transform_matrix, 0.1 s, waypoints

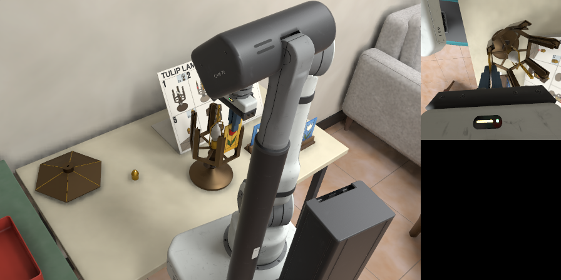R 364 -95 1012, 0 0 -100, 98 18 0, 3. Base. Camera -429 477 1826, 63 -40 -67, -47 -88 8
matrix: -0.183 0.983 0.001 0.364 0.983 0.183 0.001 -0.095 0.000 0.001 -1.000 1.012; gripper: 0.003
base: 0.000 0.000 0.000

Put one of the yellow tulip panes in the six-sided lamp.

matrix: -0.183 0.983 0.002 0.364 0.983 0.183 0.000 -0.094 0.000 0.002 -1.000 0.994; gripper: 0.004
base: 0.001 0.000 0.000
